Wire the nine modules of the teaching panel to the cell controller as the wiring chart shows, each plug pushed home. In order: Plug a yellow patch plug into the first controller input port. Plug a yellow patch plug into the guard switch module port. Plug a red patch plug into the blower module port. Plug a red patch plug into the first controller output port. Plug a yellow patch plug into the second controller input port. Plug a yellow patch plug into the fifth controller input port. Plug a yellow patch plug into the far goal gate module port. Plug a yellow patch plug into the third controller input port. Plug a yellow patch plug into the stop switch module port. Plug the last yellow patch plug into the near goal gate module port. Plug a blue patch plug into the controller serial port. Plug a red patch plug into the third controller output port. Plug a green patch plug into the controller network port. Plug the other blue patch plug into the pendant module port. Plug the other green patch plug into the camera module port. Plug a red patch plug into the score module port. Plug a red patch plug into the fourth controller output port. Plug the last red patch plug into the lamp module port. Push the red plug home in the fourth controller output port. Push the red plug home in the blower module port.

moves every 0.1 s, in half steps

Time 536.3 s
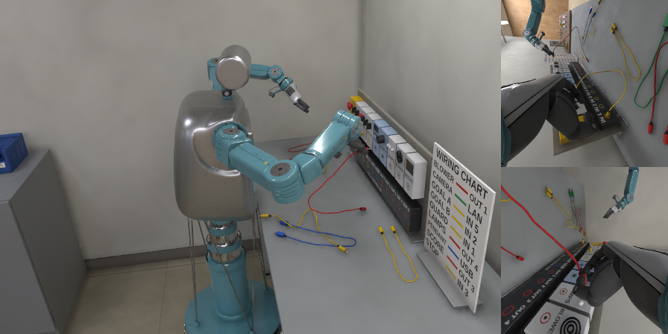C526 R582664598565574518474500597003t520533608i519556608m507545563e510643520 L550672741567574506491500600012t518472606i518434607m506456574e450625778

R531586455500526500500t499509496i502492495
R549576469500520500500t499509495
R563562480499514499500t500511495i502490494e523514514
R561544491499508499500t500512494i502488493
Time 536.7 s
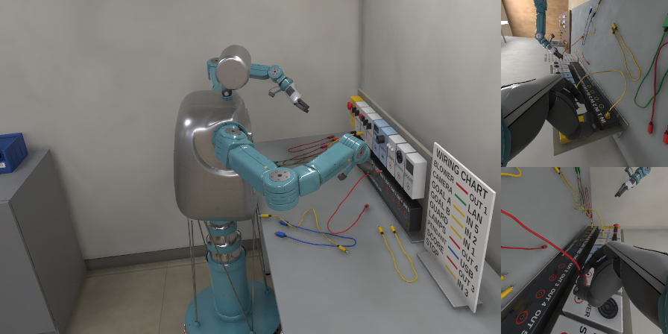C526 R592680591567574508489500599002t519533607i519556608m507545562e509647520 L550672741567574507490500600012t518472606i518434607m506456574e450625778

R547524500t500514492i502487491
R527512504500502500500t501516491i503486490
Rt501515492i503486491
R503500500t500510495i501490494
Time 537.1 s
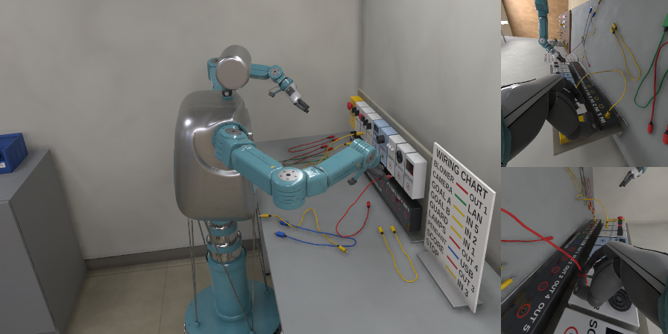C526 R599684591567574506491500600002t518534607i519556608m507545562e514649522 L550672741567574507490500600012t518472606i518434607m506456574e450625778

Rt500508496i501492495
hold
hold
R509498503499500510500
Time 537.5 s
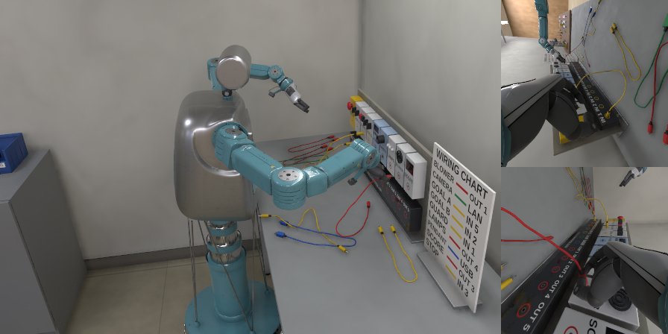C526 R599684591567574506491500600003t518533607i519556608m507545562e514649522 L550672741567574507490500600012t518472606i518434607m506456574e450625778

R518496504498500520500
R521496504
R517500502
R514500500
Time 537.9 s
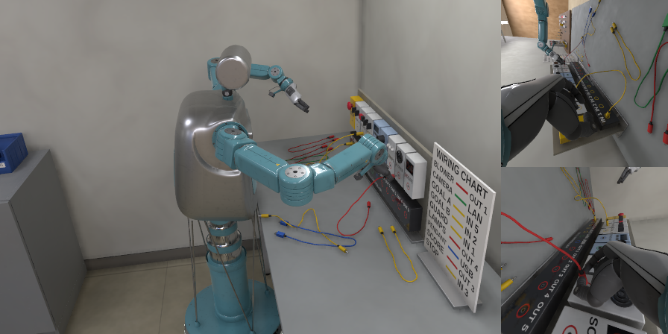C526 R602683591560580505491500600003t518533607i519556608m507545562e519649526 L550672741567574507490500600012t518472606i518434607m506456574e450625778

R513498501500500500500
R510498501
R509500503
R508500500
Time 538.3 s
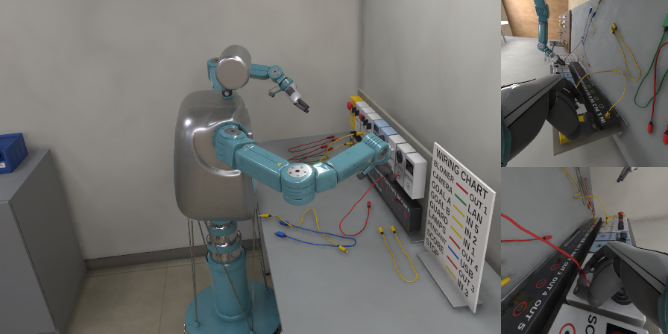C526 R604683592560580506491500600003t518533607i519556608m507545562e521649528 L550672741567574507490500600012t518472606i518434607m506456574e450625778

R508500500t500510495i502490494m500500501
R508500500t500512494i502489493
Rt500513493i503488492
Rt500515492i503486491
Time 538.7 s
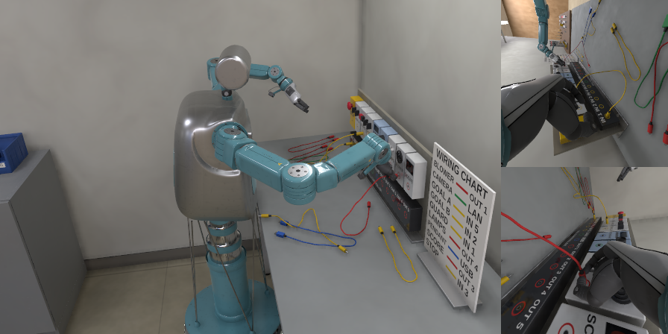C526 R605683592560580506491500600003t519533607i519556607m507545563e521649528 L550672741567574507490500600012t518472606i518434607m506456574e450625778

Rt500517491i503485490
Rt500517490
Ri503484490
hold
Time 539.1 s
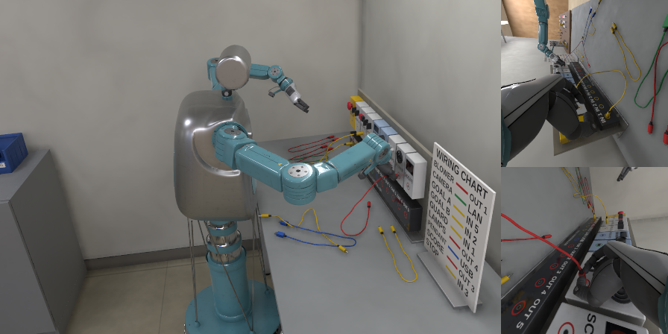C526 R605683592560580506491500600002t519533607i520556607m507545563e521649528 L550672740567574507490500600012t518472606i518434607m506456574e450625778

hold
R508502500
R513502498
R517502500
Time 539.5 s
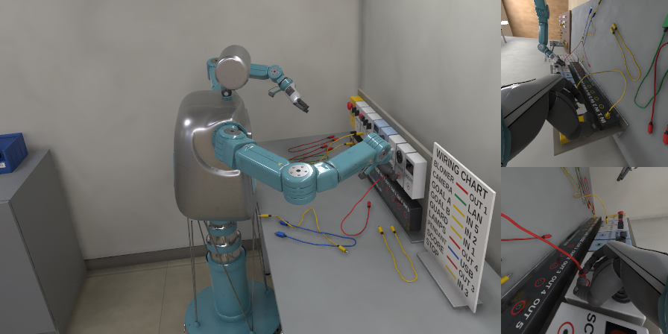C526 R605683592560580506491500600002t519533607i520556607m507545563e522649528 L549672741567574507490500600012t518472606i518434607m506456574e450625778

R520502500
R521502498
R521502498
R521502501
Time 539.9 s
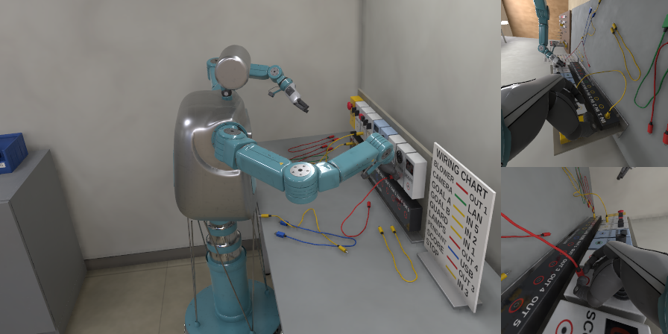C526 R608683592560580506491500600002t519534607i520556607m507545563e523649530 L549672741567574507490500600012t518472606i518434607m506456574e450625778

R520502500
R517502500
hold
hold
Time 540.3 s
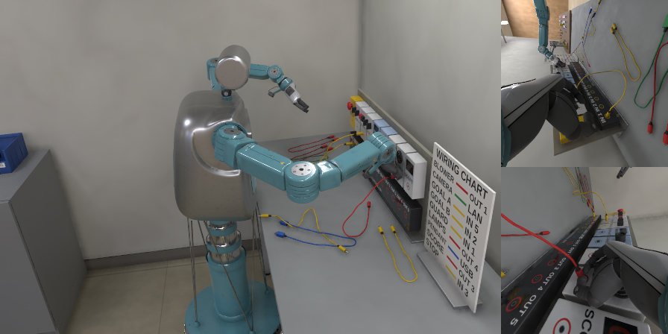C526 R609683592560580506491500600002t519534607i520556607m507545563e524649531 L549672741567574507490500600012t518472606i518434607m506456574e450625778

hold
R507502498t500513493i502488493
R503502500500500500500t500505498i501496498
R503500500t500499500i501500500
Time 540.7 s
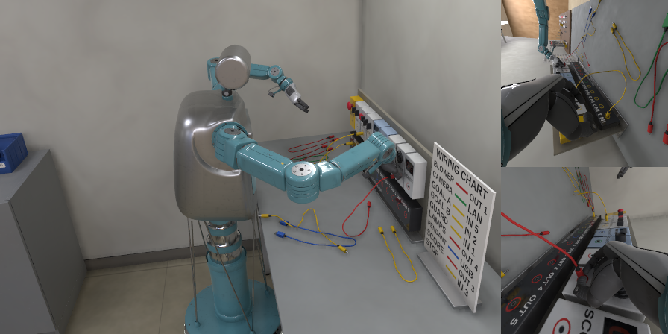C526 R609683592560580506491500600002t519534607i519556607m507545563e524649530 L550672741567574507490500600012t518472606i518434607m506456574e450625778

R497498500501500499500t500498500i500501500
R483492498501500490500t500497501i500502500
R465482497500500483500t500497500i500504500
R442468494501500487500t499494499i499508500m500499504e449480457
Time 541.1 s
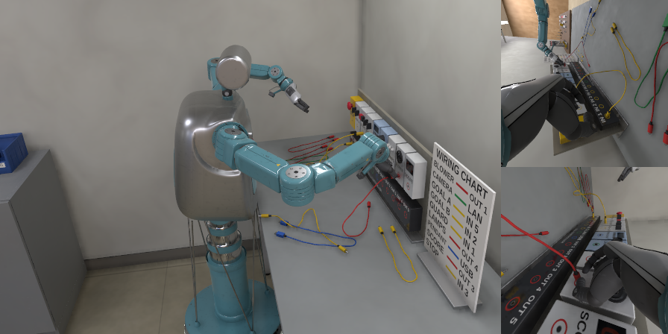C526 R604680592566575506491500600006t518530607i519559607m507545563e520649527 L550672741567574506490500600012t518472606i518434607m506456574e450626778

R425460492t499497499i498508500m500498507
R416460484m500498508
R412464474m500500506
R413478455m500500504
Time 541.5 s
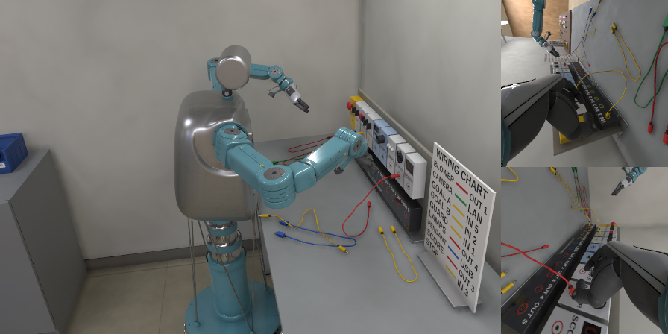C526 R586672587567574506491500600012t518528606i517566607m507543572e506644517 L550672741567574506491500600012t518472606i518434607m506456574e450626778

R418492441m499501503
R425500434
R432504432m500500501
R442504442
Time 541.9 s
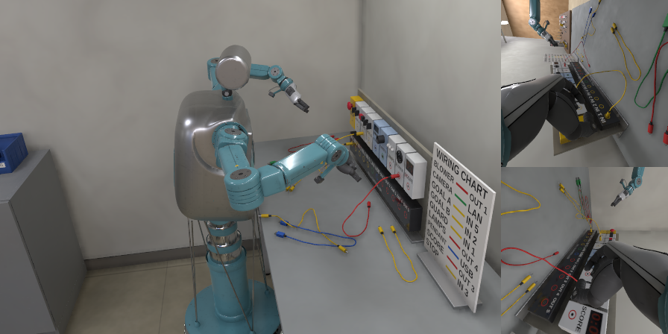C526 R570671573567574506491500600012t518528606i517566607m506544574e484640510 L550672741567574506491500600012t518472606i518434607m506456574e450626778

R456504456
R478502476
R493500493
hold
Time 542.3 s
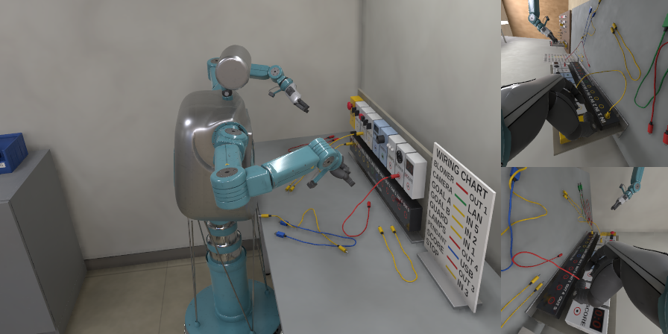C526 R565672569566574506491500600012t518528606i517566607m506543574e476638510 L550672741567574507490500600012t518472606i518434607m506456574e450626778

hold
R501500499
B500495500
B500486500
B500475500
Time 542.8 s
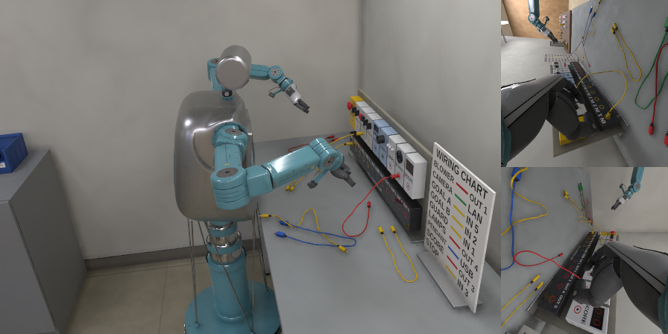C526 R566672567566575506491500600012t518528606i517566607m507543574e476638507 L550672739567574506490500600012t518472606i518434607m506456574e450626776

B501465500
B501456500
B501449500
B501443500
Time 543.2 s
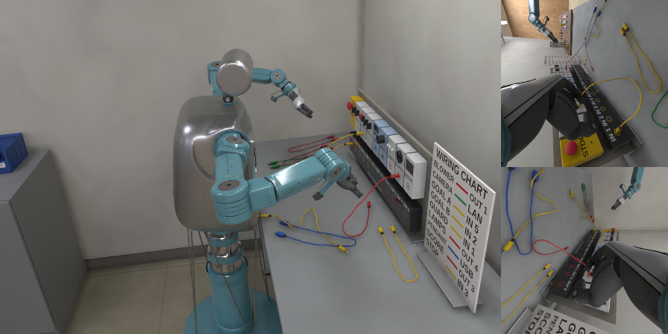C526 R568672548566575506491500600012t518528606i517566607m507543574e478638489 L552672720567574506491500600012t518472606i518434607m506456574e452626757

B501439500
B501436500
B501434501
B501434501
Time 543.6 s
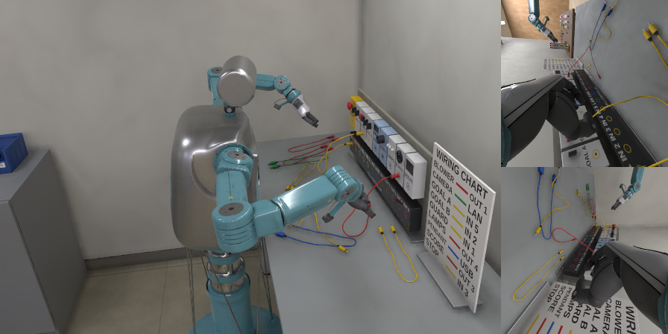C526 R570672520566575506491500600012t518528606i517566607m507543574e481638460 L555672691567574507490500600012t518472606i518434607m506456574e454626729

B501436500
B501439500
B501444500
B501450500
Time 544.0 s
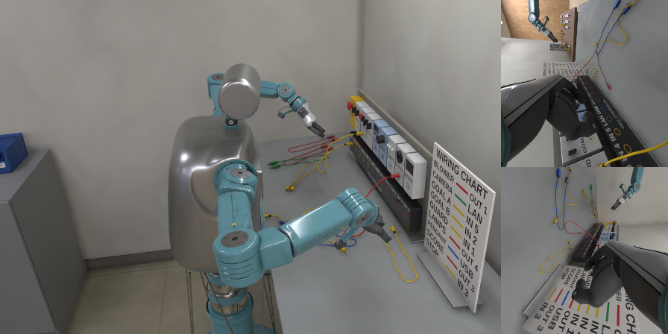C526 R573672493566575506491500600012t518528606i517566607m507543574e483638433 L557672664567574507490500600012t518472606i518434607m506456574e457625702

B501458500
B500467500
B500476500
B500486500
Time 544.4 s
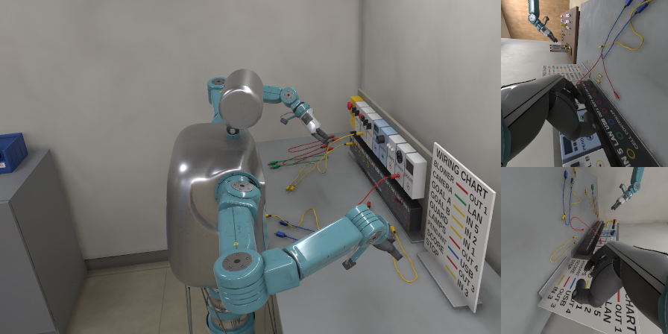C526 R575672477566575506491500600012t518528606i517566607m507543574e485638418 L559672648567574507490500600012t518472606i518434607m506456574e458625686

hold
hold
hold
hold
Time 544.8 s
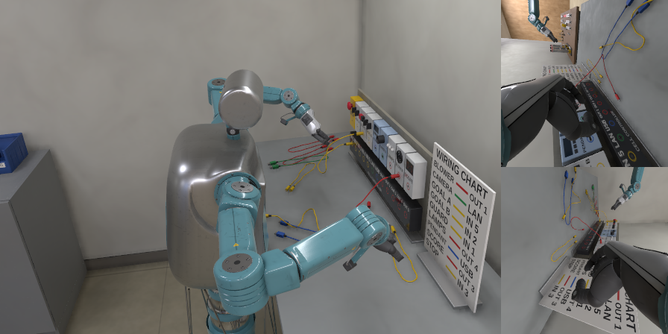C526 R575672477566575506491500600012t518528606i517566607m507543574e485638417 L559672648567574507490500600012t518472606i518434607m506456574e458625685

hold
hold
hold
L509510514500494500500
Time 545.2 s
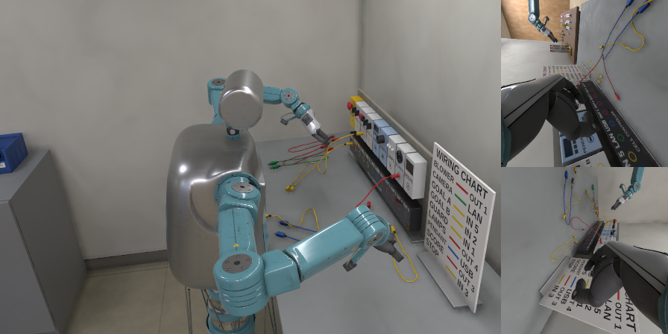C526 R575672476566575506491500600012t518528606i517566607m507543574e485638417 L559672648567574507490500600012t518472606i518434607m506456574e458626685

L519520529500486500500
L529532542500476500500
L535540547500470500500
L541544541500464500500
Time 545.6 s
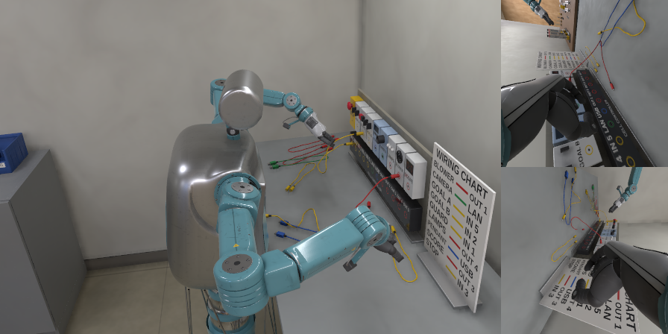C526 R575672476566575506491500600012t518528606i517566607m507543574e485638417 L564678656565574517475500597012t518472606i518434607m506456574e461627686

L540542530500464500500
L539538515500466500500
L535534501500468500500
L534534488500468500500
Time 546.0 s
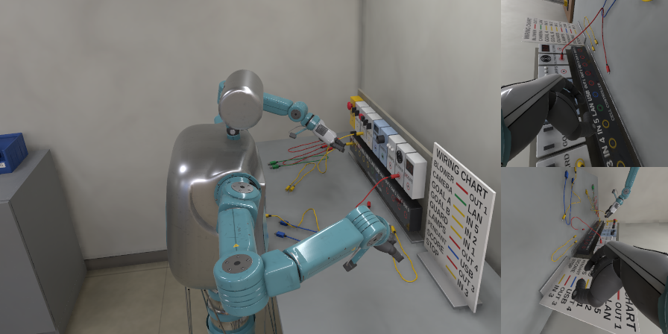C526 R575672476566575506491500600012t518528606i517566607m507543574e485638417 L572687660558575532452500587012t518472606i518434607m506456574e469630687

L535532481501464499500
L537528469501462499500
L537526458500460497500e562660473
L537524444501460499500
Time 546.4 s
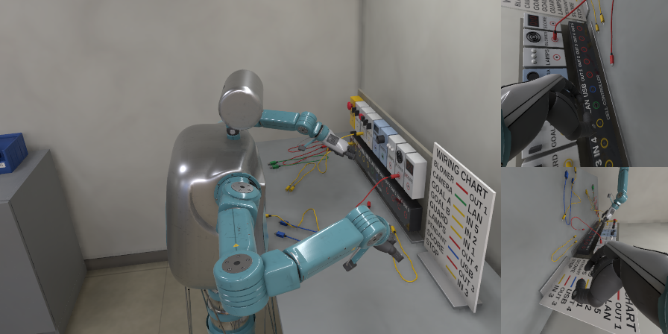C526 R575672476566575506491500600012t518528606i517566607m507543574e485638417 L580694655547575547430500571012t518472606i518434607m506456574e479658685

L534524433500462500500
L534522424500464500500
L532522420501464499500
L532522420503462500500
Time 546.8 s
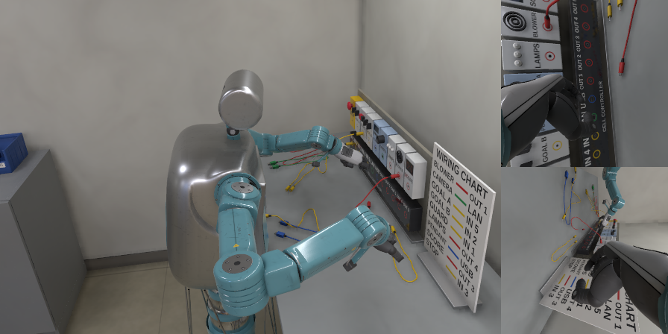C526 R575672476566575506491500600012t518528606i517566607m507543574e485638417 L586699640533575558413500549012t518472606i518434607m506456574e498682670

L532522420501462501500
L529534423500466500500
L525554433501470499500
L517560453501480499500
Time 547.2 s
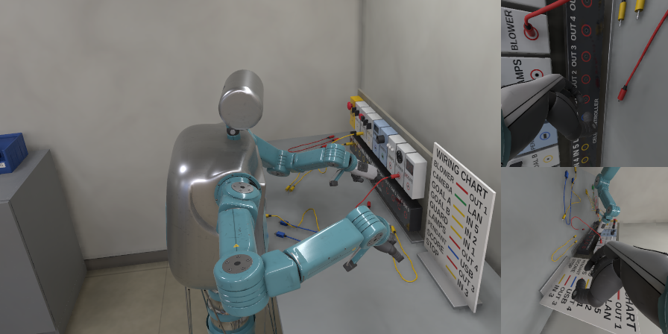C526 R575672476566575506491500600012t518528606i517566607m507543574e485638417 L592707625517575564403500525012t518472606i518434607m506456574e513693649

L509556476500490500500
L503540494
L501518499
L500504500
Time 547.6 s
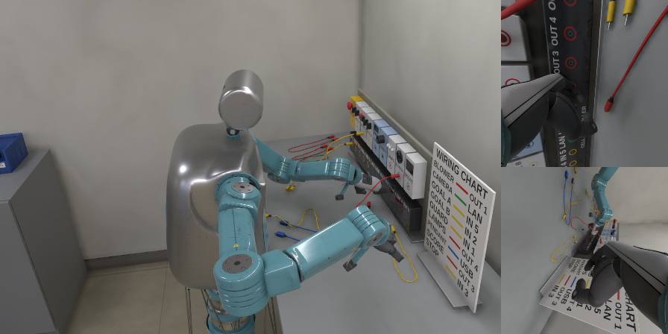C526 R575672476566575506491500600012t518528606i517566607m507543574e485638417 L593715621514575565402500521012t518472606i518434607m506456574e513696644

hold
hold
hold
hold
L499518499
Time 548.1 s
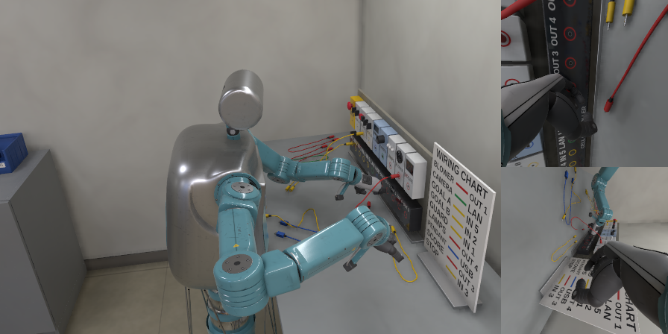C526 R575672476566575506491500600012t518528606i517566607m507543574e485638417 L593715621514575565402500521012t518472606i518434607m506456574e513696645

L497536500503500500500
L499544499
L499540499
L497536500
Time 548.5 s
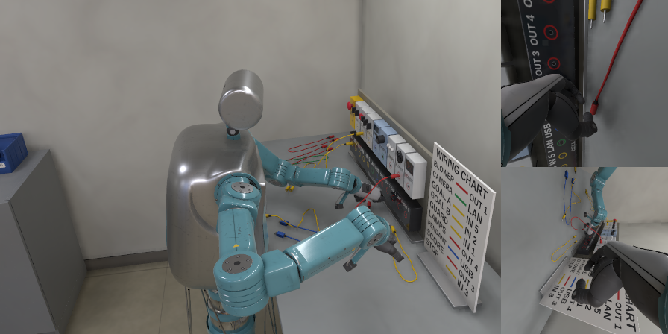C526 R575672476566575506491500600012t518528606i517566607m507543574e485638417 L592724621514574566402500521012t518472606i518434607m506456574e510698644

L496528502
L493520502
L489508503
L487502502
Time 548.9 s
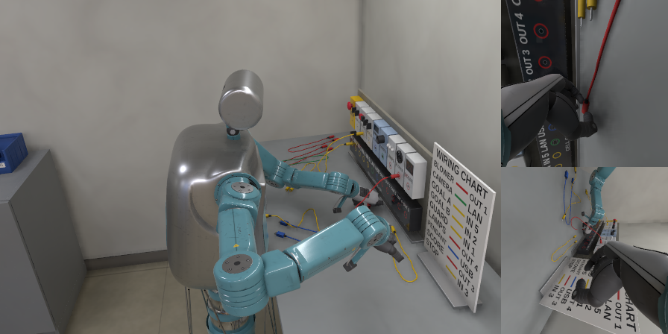C526 R575672476566575506491500600012t518528606i517566607m507543574e485638417 L591727622514574566402500521012t518472606i518434607m506456574e508699644

L489502503500498500500
L493506502
L497510500e499498504
hold
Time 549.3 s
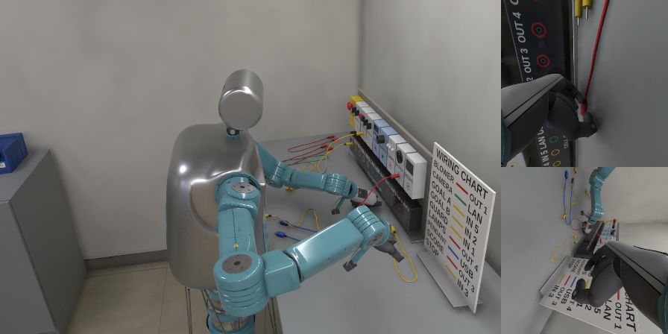C526 R575672476566575506491500600012t518528606i517566607m507543574e485638417 L589729622514574566402500520012t517472606i518434607m506456574e507699645

hold
hold
Lt501495500i500504500
hold
hold
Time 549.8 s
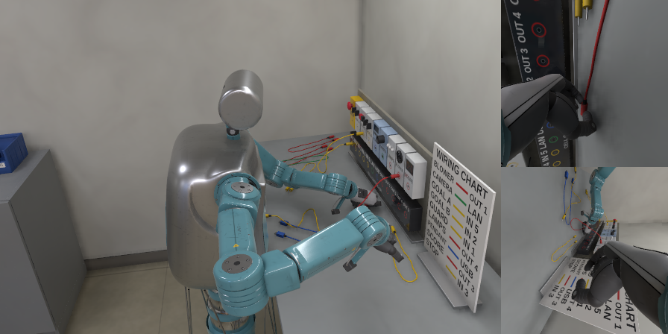C526 R575672476566575506491500600012t518528606i517566607m507543574e485638417 L589729622514574566402500520008t517469606i518437607m506456574e507699645

Li500504500
Li500504501
Lt500499501i500504501
Lt500498500i500505500
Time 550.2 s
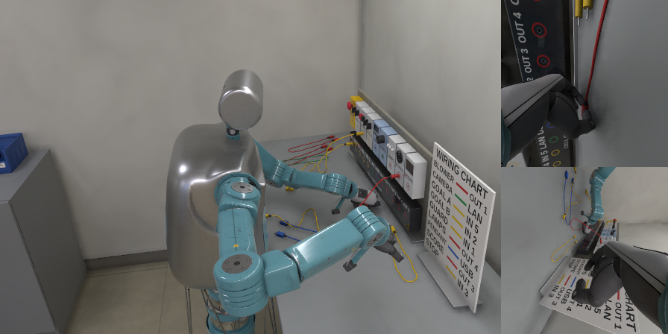C526 R575672476566575506491500600012t518528606i517566607m507543574e485638417 L589728622514574566402500520004t517467606i518440608m506456574e507699645

Lt500497500i500505500
L499506501t501499499i501503499
Lt501493496i501507496m500500498
Lt502487492i503512492m500500497
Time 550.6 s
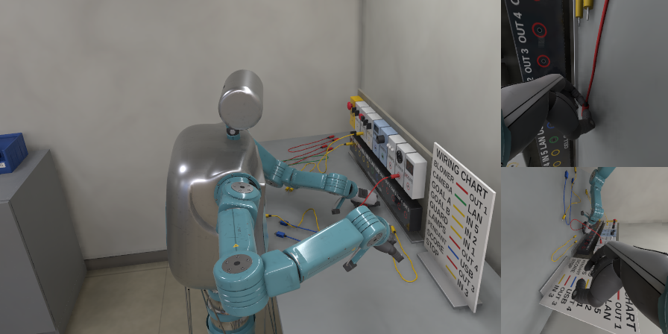C526 R575672476566575506491500600012t518528606i517566607m507543574e485638417 L589728622514574566402500520002t517466606i518442608m506456573e507699645

Lt502485491i503514491m500500497
Lt502484492i502515492m500500497
Lm500500497
Lm500500497
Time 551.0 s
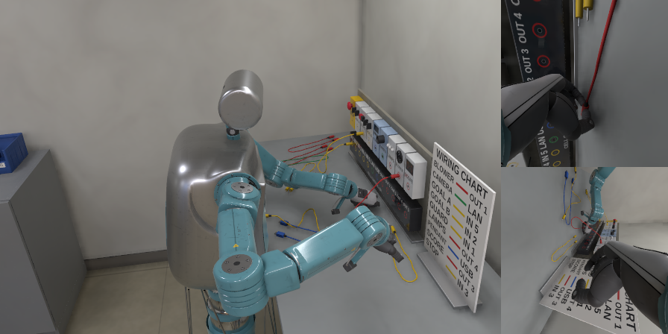C526 R575672476566575506491500600012t518528606i517566607m507543574e485638417 L589728622514574566402500520002t517466606i519442607m506456569e507699645

Lt503484490m500500497
hold
Lm500500497
hold
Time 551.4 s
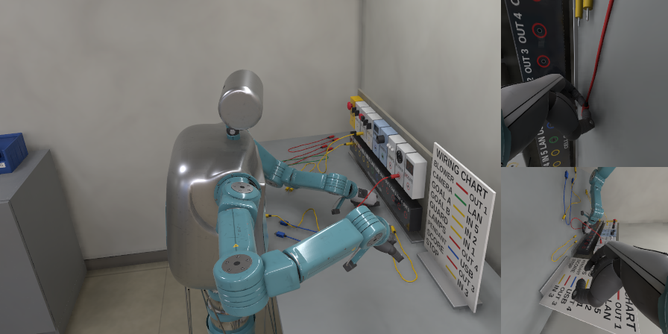C526 R575672476566575506491500600012t518528606i517566607m507543574e485638417 L589728622514574566402500520002t517466606i518442608m507456566e507699645

hold
Lm500499498
L499498501
L499484501
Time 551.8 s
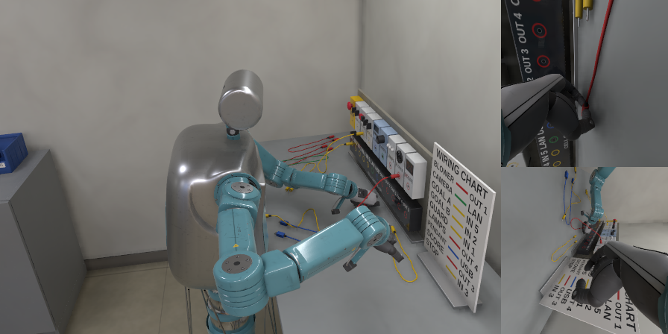C526 R575672476566575506491500600012t518528606i517566607m507543574e485638417 L589728622513574566402500520002t517466606i518442608m507455564e507699645

L500458503500502500500t503485491i503513492m500499499
L497434503t502489494i502509495m500499499
L489422514500508500500t501492496i501506497
L474422533500518500500
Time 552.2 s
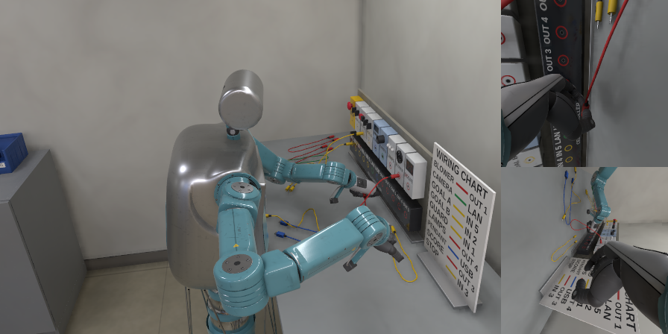C526 R575672476566575506491500600012t518528606i517566607m507543574e485638416 L588716623516574565403500523003t518466606i518442608m506454562e509696648

L462438552500526500500i501507496
L453462563500532500500t502490494i502509495
L449478568500536500500t502488493i502510494
L446484568501536501500t502487492i503512493e401412607
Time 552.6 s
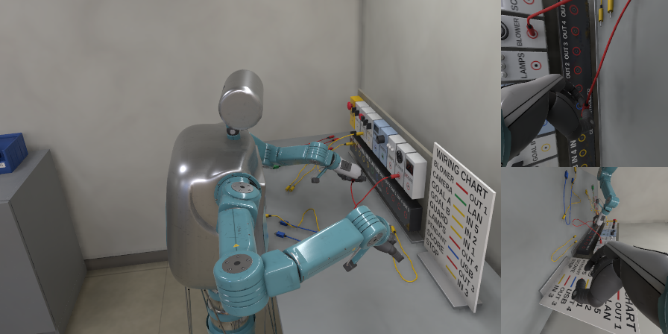C526 R575672476566575506491500600012t518528606i517566607m507543574e485638416 L579706636530574560410500545003t518466606i519443608m506454562e495687668

L446486568500536503500t502485491i503513492
L446486568499536501500t502484491i501514491
L453486558499536499500i498514491
L467488540500536500500
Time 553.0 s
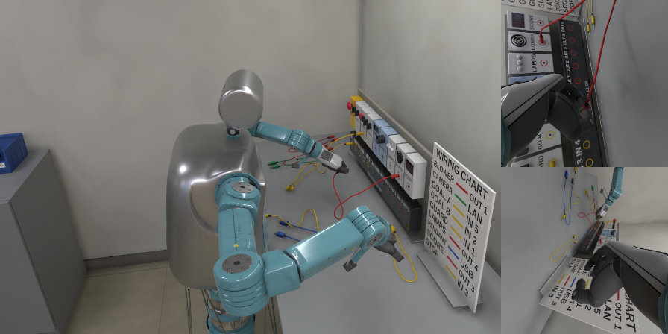C526 R575672476566574506491500600012t518528606i517566607m507543574e485638417 L569703649545574550426500567002t518466606i518442608m506454562e474656686

L483494515500536503500
L501500493499536501500
L516504474499536501500t501488493i502511493
L526506461500536500500t500492496i501507496
